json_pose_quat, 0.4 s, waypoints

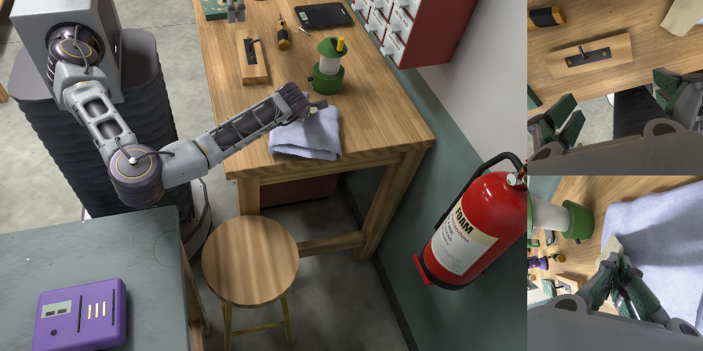R 626 -278 991, 34 60 -73, -38 -62 -69, 3. L 479 43 1146, 0 0 -100, 0 -100 0, 112. Camera 329 -1107 1798, 13 60 -79, 98 -21 1
{"right": {"position": [0.626, -0.278, 0.991], "rotation": [0.358, -0.896, 0.247, -0.093], "gripper": 0.003}, "left": {"position": [0.479, 0.043, 1.146], "rotation": [0.001, -1.000, 0.000, 0.001], "gripper": 0.112}}

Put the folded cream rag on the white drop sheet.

{"right": {"position": [0.657, -0.333, 0.974], "rotation": [0.367, -0.904, 0.202, -0.080], "gripper": 0.000}}
